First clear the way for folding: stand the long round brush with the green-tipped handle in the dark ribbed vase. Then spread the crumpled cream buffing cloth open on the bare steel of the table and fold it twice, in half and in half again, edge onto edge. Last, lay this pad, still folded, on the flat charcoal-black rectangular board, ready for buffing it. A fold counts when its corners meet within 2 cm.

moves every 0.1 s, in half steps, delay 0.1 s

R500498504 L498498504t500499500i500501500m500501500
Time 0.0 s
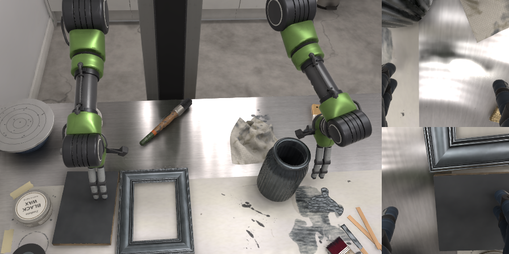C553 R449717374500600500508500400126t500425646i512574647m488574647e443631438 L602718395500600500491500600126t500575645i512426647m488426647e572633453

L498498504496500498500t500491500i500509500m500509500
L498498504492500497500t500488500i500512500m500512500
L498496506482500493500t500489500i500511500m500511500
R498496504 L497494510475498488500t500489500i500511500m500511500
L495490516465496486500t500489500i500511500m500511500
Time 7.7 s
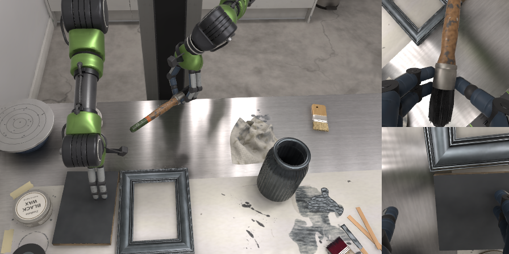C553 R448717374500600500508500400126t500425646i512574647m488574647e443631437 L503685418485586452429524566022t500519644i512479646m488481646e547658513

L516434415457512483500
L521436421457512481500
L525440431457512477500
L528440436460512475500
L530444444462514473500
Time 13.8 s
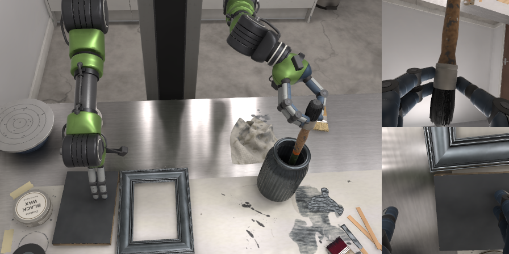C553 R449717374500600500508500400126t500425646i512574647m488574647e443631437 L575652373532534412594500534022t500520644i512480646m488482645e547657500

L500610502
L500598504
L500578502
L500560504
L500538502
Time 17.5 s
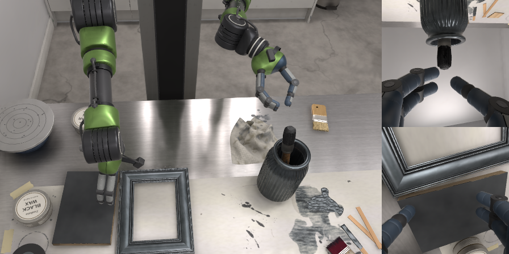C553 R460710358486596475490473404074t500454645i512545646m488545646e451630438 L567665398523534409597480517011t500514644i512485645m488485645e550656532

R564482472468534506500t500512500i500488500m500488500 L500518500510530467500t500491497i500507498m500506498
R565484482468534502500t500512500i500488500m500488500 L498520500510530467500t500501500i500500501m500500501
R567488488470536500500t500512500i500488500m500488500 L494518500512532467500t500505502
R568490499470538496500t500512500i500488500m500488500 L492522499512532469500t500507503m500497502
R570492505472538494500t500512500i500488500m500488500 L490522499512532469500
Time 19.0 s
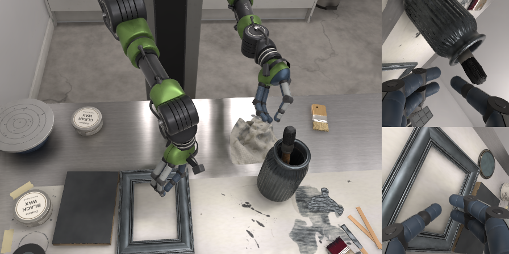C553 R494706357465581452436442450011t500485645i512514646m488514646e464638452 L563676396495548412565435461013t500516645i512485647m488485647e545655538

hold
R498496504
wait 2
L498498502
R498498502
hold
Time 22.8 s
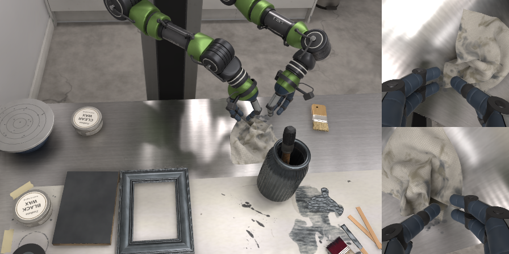C553 R553714426519598491411520542013t500485645i512514646m488514646e458655489 L577712431485598485429479433013t500516645i512485647m488485647e544658518

hold
hold
R500512500
R502526500
R504544498
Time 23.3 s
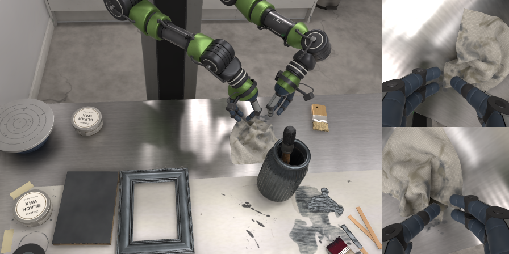C553 R554716426518598491411520542013t500485645i512514646m488514646e458655488 L577712430485598486429479433013t500516645i512485647m488485647e544658517

R504550498
R502544500
R498530502500498500500
R486514501500490500500
R470506500500480500500
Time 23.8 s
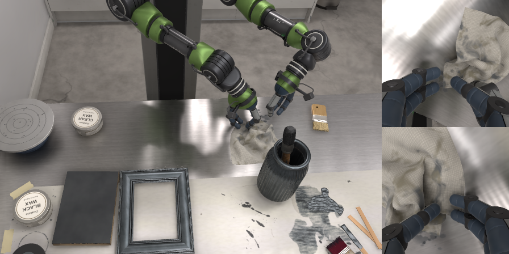C553 R554724425518598492411520540011t500485645i512514646m488513646e460654487 L577712430485598486429479433013t500516645i512485647m488485647e544658517

R452506501500468500500m500502501
R442504500500460500500i500503501m500504501
R436504502500454500500m500505502
R438502500500454500500i500504502
R446504502500460498500i500505502m500506503
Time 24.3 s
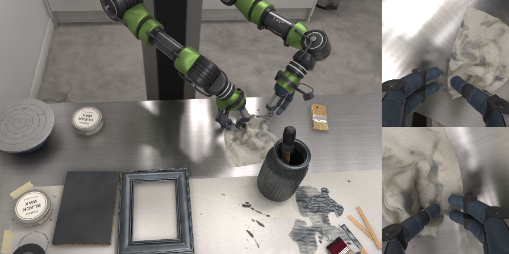C553 R543724425520598497403520514010t500485645i512513646m488512645e454656488 L577712430485598486429479433013t500516645i512485647m488485647e544658517

R458504501500468498500m500507503
R472504502i500505502
Rm500507503
Ri500505502m500508503
Ri500505502
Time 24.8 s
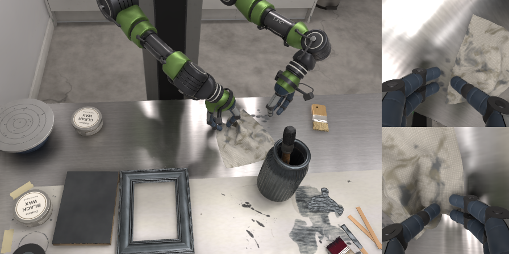C553 R538724424521598499402521501012t500485645i512514646m488513646e452656487 L577712431485598486429479433013t500516645i512485647m488485647e544658517

Ri500506502m500508503
Rm500509503
L496498502
L484502505
L465508510
Rm500509503 L441516516
L420522521
L410526524
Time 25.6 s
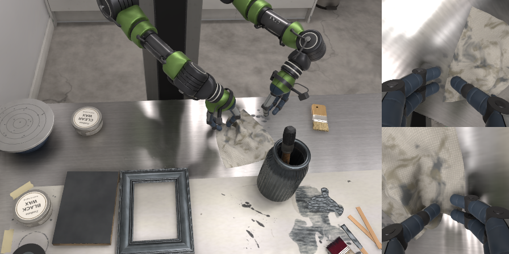C553 R538724424521598500402521501013t500485645i512515647m488514646e452656487 L571714432485598486429480433013t500516645i512485647m488485647e541658523

Rm500510502 L410530524
L429534519
L449538515
L473536508
R496506506500498502500m500508503 L488530505
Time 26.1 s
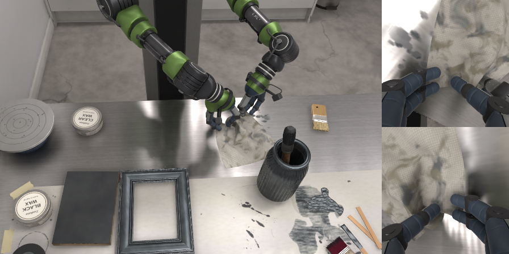C553 R538724424521598500402521501014t500485645i512515647m488516646e452656487 L556720436485598486428480433013t500516645i512485647m488485647e538656531

R489506511500492502500m500507503 L498518506498506500500
R479506519500484500500 L501508512498514500500
R466508528502474500500t500499501i500504501 L505502522500524500500
R454508535502468500500 L506502530500532500500t500501500
R447508541500462500500i500503501m500506503 L508502535502536500500i500498501m500497501
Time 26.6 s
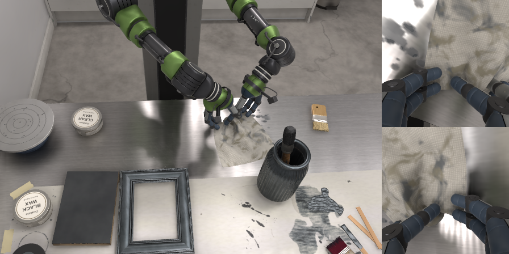C553 R535724427521598502403521491015t500484645i512516647m488516647e450656489 L555724438484598487423479440012t500516645i512487646m488487646e538656530

R447506543500460500500i500503501 L508502537500538500500i500497501
R447506543500460500500 L508502537502538500500m500496501
R449506541502462500500 L508502537502538500500
R456508535502466500500 L508500531502532500500i500496501m500496502
R464506528502474502500i500502500 L506500524500526500500m500496502
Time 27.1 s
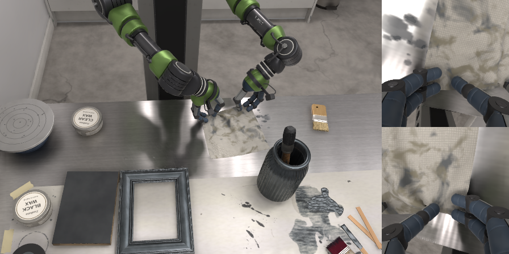C553 R525724434520598506408521467015t500484646i512517647m488515647e446657492 L557724445481598491410479461013t500517645i512487646m488487646e538657528

R481504521502484502500m500508502 L501498514m500496502
R489496513t500497500i500505501m500512502 L499492508502508500500t500504500i500492501m500490502
R488478505t500493500i500510501m500517502 L506474506t500507500i500488501m500486501
R480458499500498500500m500517501 L516456507t500506500m500486501
R470448494i500503500 L527446510500500500500i500497500m500495500
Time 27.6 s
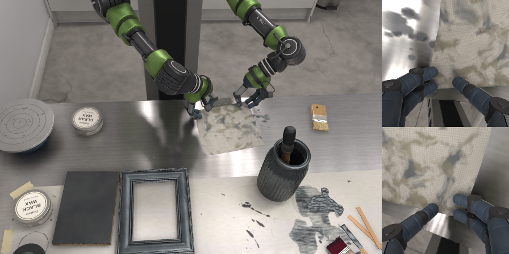C553 R521722437518598510413520456027t500479646i512522647m488525648e445658494 L558722448480598494406480471027t500521646i512477647m488477647e538657527

R464450494i500499499m500497498 L531448512i500502499m500502499
R472466496i500497499m500492499 L523466510
Rm500492499 L512482507m500504499
Li500501500
hold
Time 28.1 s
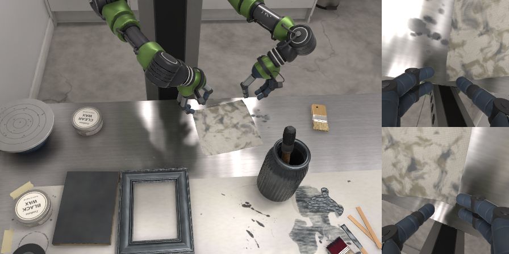C553 R515714436518598509413521456029t500477646i512523647m488523647e443658495 L563714450480598494406479471029t500523646i512477646m488477647e538657526

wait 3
L498500502
hold
hold
L495502488500500498500
L488504473500500496500
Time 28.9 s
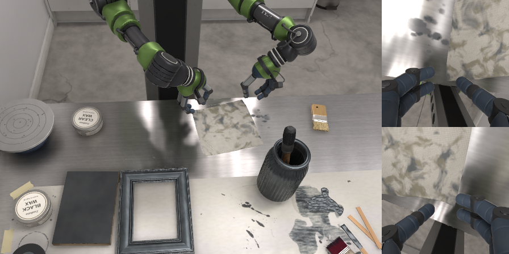C553 R516714436518598509413521456029t500477646i512522647m488523647e443658495 L563714449480598494406479471028t500523646i512478646m488478646e538657526

R506500502498502502500 L475506448503502492500
R516502505498506506500 L467506426503502488500
R534506508495510510500 L458508407503502486500
R549510513495514514500 L453510395503502484500
R559514516493518518500 L451510390503502484500
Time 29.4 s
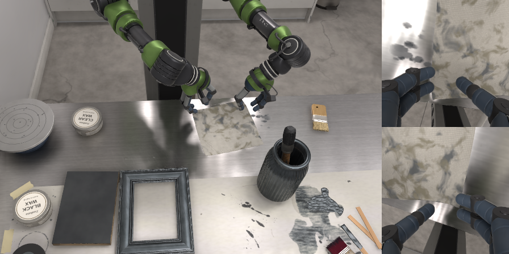C553 R520715437514599507410515459029t500477646i512522647m488523647e444658495 L556716433489599497405489472028t500523646i512478646m488478646e545658519

R565514516493518520500 L449510388503502484500
R565514518493518520500 L453510395503502486500
R561512516493518516500 L456508405503502486500
R547510515493514514500 L465506425501500488500
R533506510495510508500 L476504446
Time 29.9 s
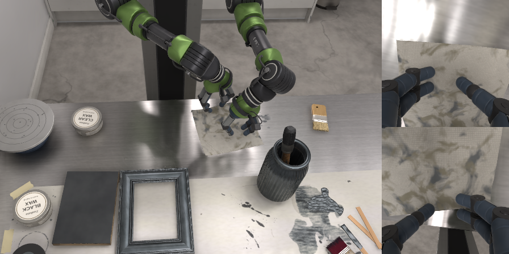C553 R533719440500600501404500471029t500477646i512522647m488523647e451657491 L547719411500600501404500474028t500523646i512478646m488478646e550658500

R516512507 L486510473498500496500
R506518504498502502500 L493518489
R500528502 L498528500
R500530502 L498532502
R498526502 L500526502
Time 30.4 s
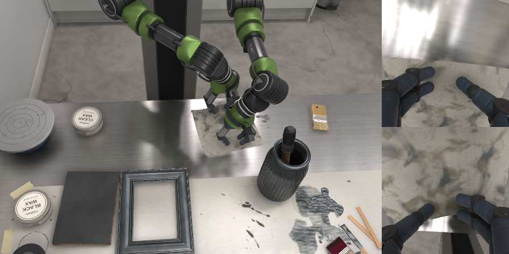C553 R536722441498600499404498474029t500477646i512522647m488523647e453656491 L545722407502600501404502474028t500523646i512478646m488478646e550657497

R498518502 L498516502
L500506502
R496508502 L500506502
Rt500499500
hold
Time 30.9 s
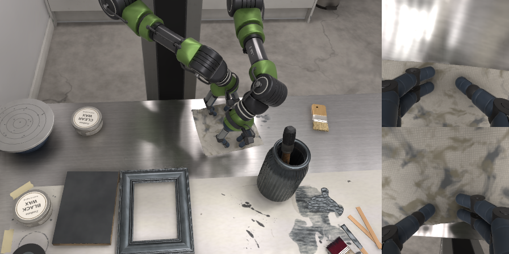C553 R536724441499600499404499473028t500477645i512522647m488522647e454656490 L545725407501600500404501474027t500522645i512478646m488478646e550657496

Lt500502501
Rt500503501i500496500m500495500 Lt500498501i500504500m500504500
Ri500495500 Lt500496501i500505500m500505500
Rt500504501i500495500m500495500
Rt500504500i500495500m500495500 Lt500496500i500505500m500505500
Rt500504500i500495500m500495500 Lt500496500i500505500m500505500
Rt500504500i500495500m500495500 Lt500496500m500505500
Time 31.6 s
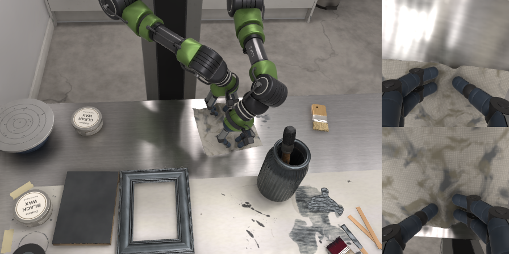C553 R536724440499600499404499473016t500483645i512516647m488516647e454656490 L545725407501600500404501474016t500517645i512483646m488483646e550657496

Rt500504501i500495500m500495500 Lt500496500i500505500m500505500
Rt500503501i500495500m500495500 Lt500497501i500504500m500504500
Rt500503501i500495500m500496500 Lt500497501i500504500m500504500
Rt500504501i500495500m500495500 Lt500497501i500504501m500504501
Ri500495500m500495500 Lt500497500i500504500m500504500
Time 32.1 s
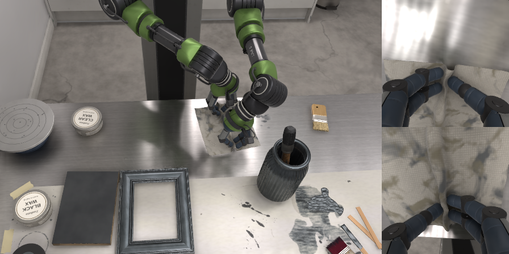C553 R536724440498600499404498473002t500490645i512509647m488509646e454656490 L545725407502600500404502474003t500510645i512490646m488490646e550657496

Rt500504500i500495500m500495500 Lt500496500i500504500m500505500
Rt500504500i500494500m500495500 Li500505500m500505500
Rt500499500i500498499m500495500 Lt500497501
Rt500504498i500495498m500496498 Lt500496500i500505500m500505500
Rt500514493i500488494m500489494 Lt500501500i500506500m500505500
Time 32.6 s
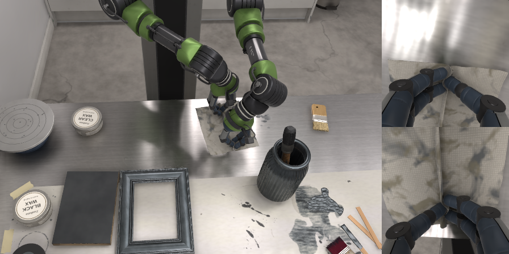C553 R536724440498600499404498474000t500492646i512506647m488505647e454656490 L545724407502600500404502474000t500507645i512494647m488495647e550657496

Rt500522488i500482491m500483491 Lt500491495i500508496m500508496
Rt500525486i500480490m500480490 Lt500481490i500516492m500515492
Lt500473484i500520488m500520488
Lt500474485i500520489
hold
hold
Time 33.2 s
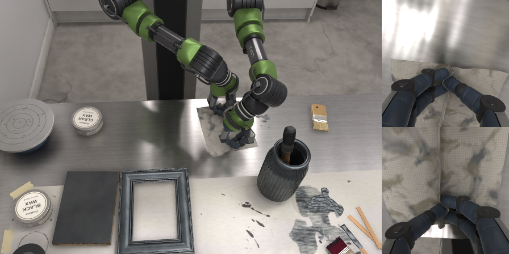C553 R536724440498600499404498474000t500493645i512505646m488504646e454656490 L545725407502600500404502474000t500507645i512496646m488497646e550657496

hold
R496498504 L500496504
R496486504 L500484504
R498464504 L500462502
R498442504 L500440500
R498426504 L498426502
R496420504 L498420502
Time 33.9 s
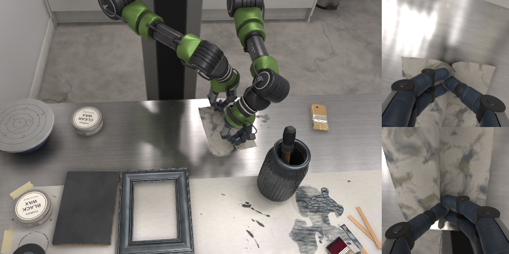C553 R536717440498600499404498474000t500493645i512505647m488504646e453656491 L546716407502600500404502474000t500507645i512496647m488497646e550657497

R492424499500496502500 L498424500500496502500
R487436491498490504500 L496434496498490504500
R475454478495480508500 L495452492495480508500
R466468468493472510500 L491470487493470510500
R455482461491464513500 L489482487491464513500
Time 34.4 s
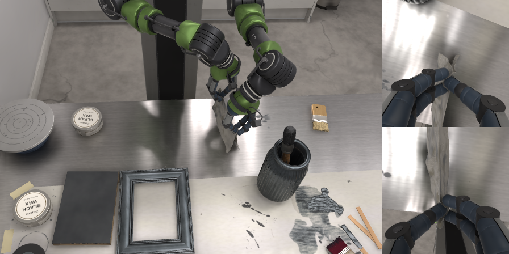C553 R532704437495600496407494464000t500493645i512505647m488504646e453656490 L545704406498600498407498464000t500507645i512496647m488497646e550657498

R451488457489460513500 L487490487489460513500
R449492454487458515500 L487490487487458515500
R449492454489458515500 L487494487487458513500
R447492454489458515500 L487492485487458515500
R447494452489458515500 L487494485487458515500
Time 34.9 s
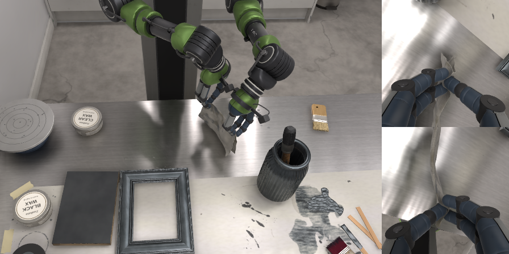C553 R521702427488598485423481439000t500493645i512504647m488504646e455655486 L542702402490599488423485439000t500507645i512496647m488497646e549658505

R447494452489458515500 L487494485487458515500
R449494452489460515500 L487494487487458513500
R451492457489460515500 L487494487489460513500
R453492461489464513500 L489494489489464513500
R462494469491470511500 L491494491491472509500
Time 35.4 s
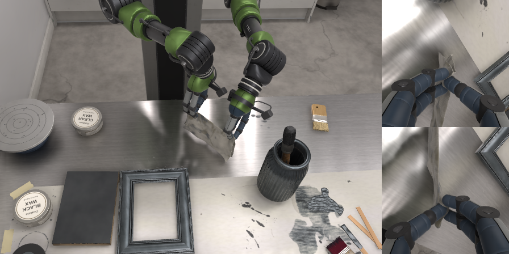C553 R510700416484595473447468421000t500493645i512504647m488504646e455654483 L539701398485596476447472420000t500507645i512496647m488497646e548658511

R471496478493480508500 L492496493493478508500
R485498489496488506500 L494496498496488504500
L498498500
L500498500
hold
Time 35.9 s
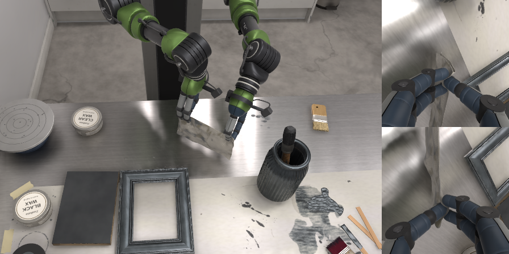C553 R507700413483593468456464417000t500493645i512504647m488504646e455654483 L538700397484595472456468416000t500506645i512496647m488497646e547658514

hold
hold
hold
hold
hold
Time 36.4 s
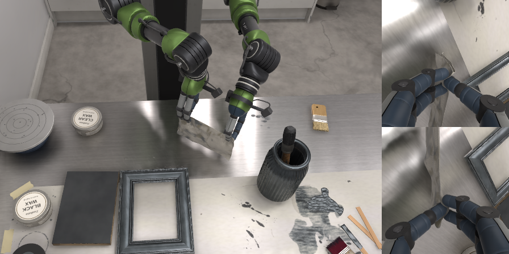C553 R507700413483593468457464418000t500493645i512504647m488504646e455654483 L538700397484595472456468417000t500506645i512496647m488497646e547658514

R501502510496502502500 L503502508496500502500
R505508518492500503500 L509506517492500503500
R514516533487500507500 L516516531485500507500
R521526546481500509500 L523526544481500509500
R526534556479500511500 L528534554477500510500
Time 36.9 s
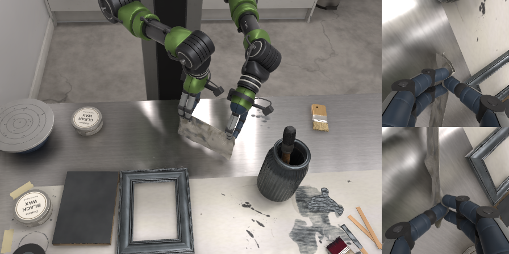C553 R509702416481591464458459419000t500494645i512504647m488504646e454655485 L540702400482593467456462418000t500506645i512496647m488497646e547658517

R528542560477500512500 L530540558477500512500
R528546560475500512500 L530544558475498512500
R528550560475500512500 L530550554477498512500
R528550558475500512500 L530552554477500512500
R526552556477500512500 L529552552477500512500
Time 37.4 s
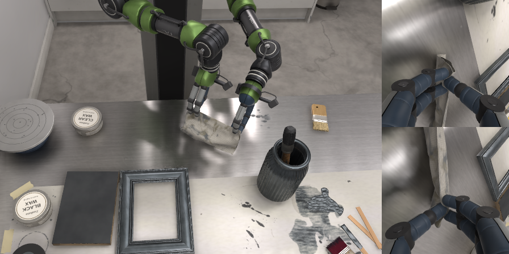C553 R515711427473581448462442428000t500494645i512504647m488504646e453657492 L546711412474583452461445426000t500506645i512496647m488497646e542657531

R524552554479500511500 L525550550477500510500
R521548550481500509500 L521546544479500509500
R515540539485500507500 L518536533483500507500
R510528527490500503500t500523486m500481490 L510526523490500505500m500519490
R503516514494500502500t500517491i500487493m500488493 Lt500483490i500513493m500512493
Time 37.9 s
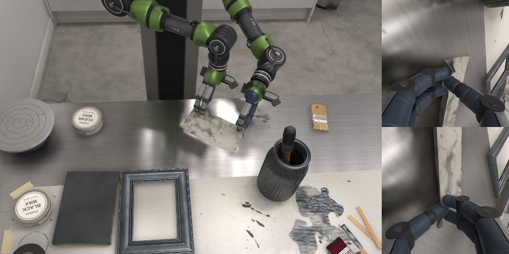C553 R520721437466570437468429438000t500494645i512504647m488504646e455656496 L551721421468573439466431436000t500506645i512496647m488497646e536656533

R500504506t500505497i500497497m500498497 L500502502t500494497i500503498m500502498
R496498502t500491501i500511500m500511500 L496496496t500510500i500489500m500488500
R494494500t500495501i500505500m500506500 L496494496t500505501i500495500m500494500
R494494498t500485502i500514501m500515501 L494494496t500514501i500486500m500485500
R496494496t500494501i500505501m500506501 L496494498t500505501i500495501m500494501
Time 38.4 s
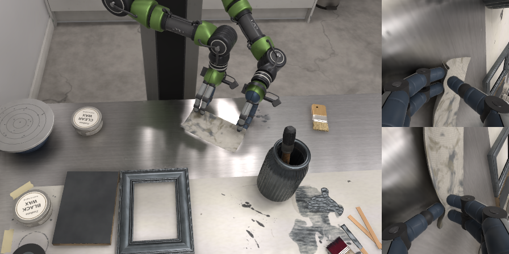C553 R519721437466569436468428439008t500487646i512512646m488512646e454657496 L551722420467572439466431436008t500513645i512488646m488489646e536656533

R496494498t500491500i500510500m500510500 L496492498t500509500i500490500m500490500
R498494498t500497500i500503500m500503500 L496492498t500503500i500496500m500496500
R496492498t500493500i500507500m500507500 L494494496t500507500i500492500m500493500
L496494498t500505500m500495500
R500494504 L500494504i500496500
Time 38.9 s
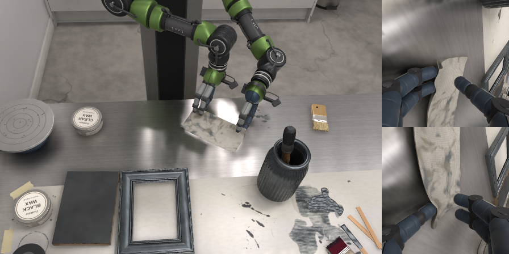C553 R519720436466569436468428439029t500476646i512522647m488522647e454657496 L551720419467572439466431436028t500523646i512478647m488478647e536656533

R505494514 L505492514
R514488529 L512490529
R519482539 L517482539
R521470546 L521470546
R521460544 L521460544
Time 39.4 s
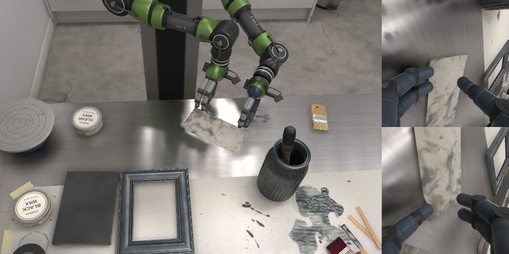C553 R522717441467569436468428439032t500475646i512524647m488524647e455657497 L554718425467572439466431436031t500525646i512476647m488476647e532655535

R516458535 L516458535
R510464525 L510464525
L505478512
R502490506
hold
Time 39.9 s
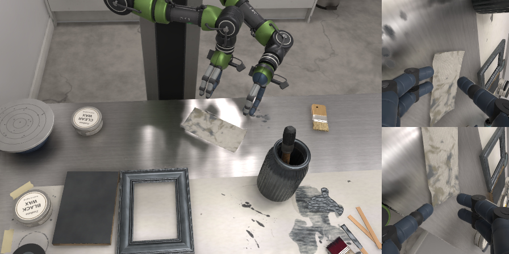C553 R524711446467569436468428439032t500475646i512524647m488524647e455657498 L556711430467572439466431436031t500525646i512476647m488476647e527653536

L498498502
L498498502
R498498500500502500500t500501500i500499500m500499500 L500498502
R500498496500506496500 L510496501
R505496492499512492500 L526494502
R511494485499520486500 L550488501
